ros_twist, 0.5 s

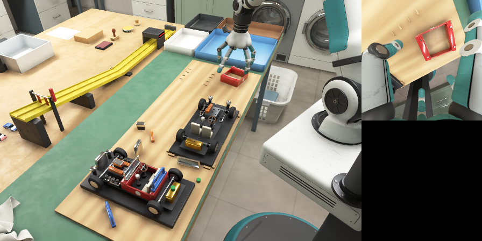R 576 -177 130, 1 1 -100, -91 -41 -2, 130, tips 0 -73 147, 113 -37 129, 43 59 147, -43 58 147, -112 -37 129. Base. Camera -86 715 730, 57 -50 -65, -66 -75 0

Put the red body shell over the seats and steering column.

twist: {linear: {x: 0.049, y: -0.096, z: -0.086}, angular: {x: 0.00, y: 0.03, z: -0.40}}
gripper: {position: 0.130}
thumb: {thumb_x: 0.000, thumb_y: 0.000, thumb_z: 0.000}
index: {index_x: 0.000, index_y: 0.000, index_z: 0.000}
middle: {middle_x: 0.000, middle_y: 0.000, middle_z: 0.000}
ring: {ring_x: 0.000, ring_y: 0.000, ring_z: 0.000}
little: {little_x: 0.000, little_y: 0.000, little_z: 0.000}
cmd_vel: {linear: {x: 0.000, y: 0.000}, angular: {z: 0.000}}
